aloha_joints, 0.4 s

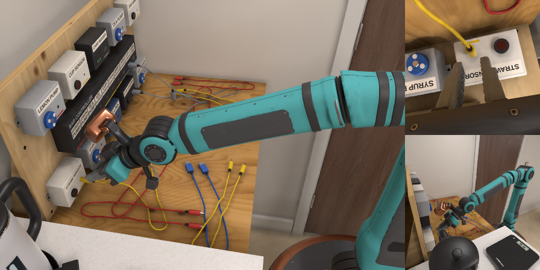R joints 21 -6 119 2 13 -2, 704 -251 77, 75 -29 -59, 36 93 0, 22. Camera 555 428 738, -13 -75 -65, -98 18 -1
[0.374, -0.099, 2.075, 0.032, 0.223, -0.035, 0.20]

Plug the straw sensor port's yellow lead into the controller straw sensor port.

[0.374, -0.108, 2.078, -0.059, 0.232, 0.069, 0.20]
